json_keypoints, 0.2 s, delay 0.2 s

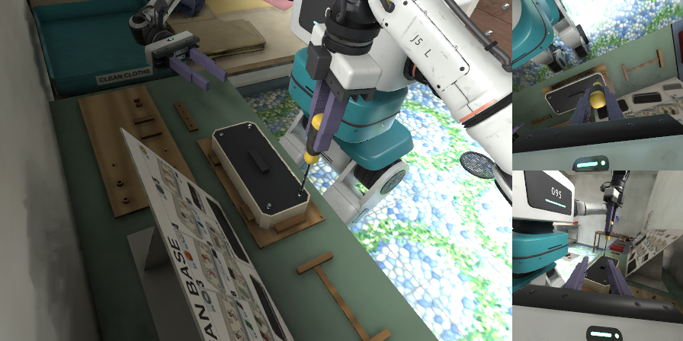R 352 -123 145, -25 97 -7, 97 25 0, 44. L 322 189 209, 0 0 -100, 33 94 0, 29. Base. Camera 672 467 583, -42 -52 -74, -83 55 9
{"right": {"points": [382.1, -239.2, 153.4, 320.9, -131.4, 144.9, 383.1, -115.2, 144.9]}, "left": {"points": [321.6, 189.0, 329.1, 330.3, 211.8, 209.1, 314.0, 165.8, 209.1]}, "base": [0.0, 0.0, 0.000]}

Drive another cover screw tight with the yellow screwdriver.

{"right": {"points": [382.7, -239.2, 152.9, 321.7, -131.4, 144.5, 383.5, -115.3, 144.5]}, "left": {"points": [321.3, 189.8, 331.1, 326.7, 198.5, 211.1, 316.9, 180.7, 211.1]}, "base": [0.0, 0.1, 0.000]}
